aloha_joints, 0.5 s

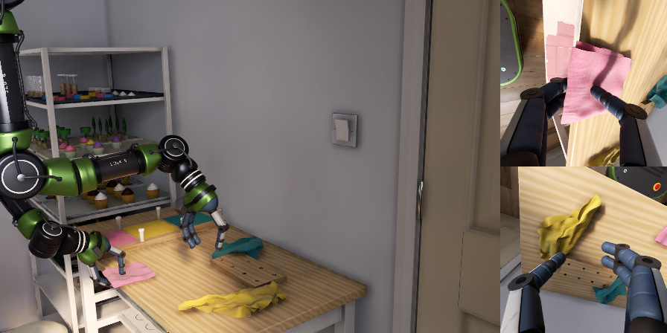R joints 4 -6 102 -36 -72 -113, 470 -307 942, 9 0 -100, -42 91 -3, 53, tips 0 -35 146, 12 34 147, -12 34 147. L joints -71 -6 62 -83 -66 -60, 343 -15 788, 51 3 -86, 86 4 51, 19, tips 0 19 145, 12 -18 146, -12 -17 146. Torso joints 802. Base. Camera -134 -1303 1383, 59 78 -21, 80 -60 -3
[-1.231, -0.107, 1.081, -1.443, -1.149, -1.054, 0.15, 0.000, 0.019, 0.145, 0.012, -0.018, 0.146, -0.012, -0.017, 0.146, 0.066, -0.111, 1.778, -0.626, -1.265, -1.969, 0.42, 0.000, -0.035, 0.146, 0.012, 0.034, 0.147, -0.012, 0.034, 0.147, 0.802, 0.000, 0.000, 0.000]

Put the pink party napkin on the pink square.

[-1.227, -0.137, 1.170, -1.398, -1.145, -1.129, 0.18, 0.000, 0.020, 0.145, 0.012, -0.019, 0.146, -0.012, -0.019, 0.147, 0.066, -0.111, 1.778, -0.626, -1.265, -1.969, 0.42, 0.000, -0.035, 0.145, 0.012, 0.035, 0.147, -0.012, 0.035, 0.147, 0.802, 0.000, 0.000, 0.000]
